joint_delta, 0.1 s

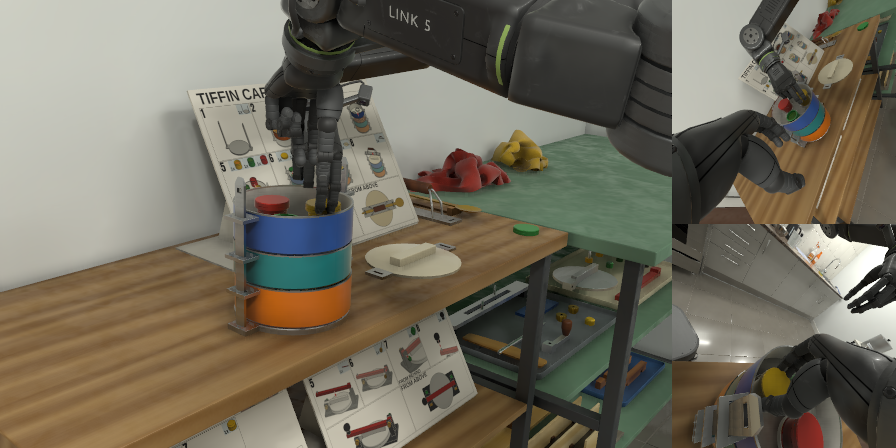R joints 78 11 -87 51 118 -72 -79, 566 18 152, 0 3 -100, -35 94 2, 38, tips 17 8 104, 17 58 105, 2 58 105, -9 36 47, -18 35 43. L joints 66 59 -57 98 96 -70 -28, 531 233 254, 0 0 -100, -48 88 0, 46, tips 13 -10 105, 20 -69 105, 6 -69 105, -8 -34 56, -18 -33 50. Torso joints 791. Base. Camera 366 941 414, 19 -94 -29, -98 -21 3

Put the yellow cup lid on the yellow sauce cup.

R497498500497499501498485t499544485i499477491m502480491r500499500l500500500 Lt500500500i500500500l500500500 B500500500
